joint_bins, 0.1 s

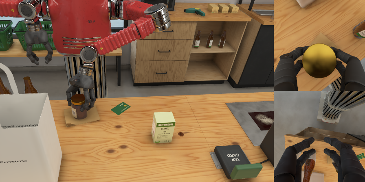R joints 112 49 -92 135 108 -90 -17, 329 -168 190, 0 0 -100, -21 98 0, 24, tips 18 -20 147, 18 20 147, -18 20 146, -18 -20 147. L joints 107 23 -115 108 75 -52 145, 522 4 63, 33 -24 -91, -59 -81 0, 50, tips 18 33 146, 18 -33 146, -18 -37 146, -18 37 147. Torso joints 447. Camera 1302 134 730, -79 13 -60, 12 99 5

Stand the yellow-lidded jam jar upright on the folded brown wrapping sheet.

128 128 128 128 128 128 128 49 128 128 128 128 128 128 128 128 128 128 128 128 128 128 128 128 128 128 128 72 128 128 128 128 128 128 128 128 128 128 128 128 128
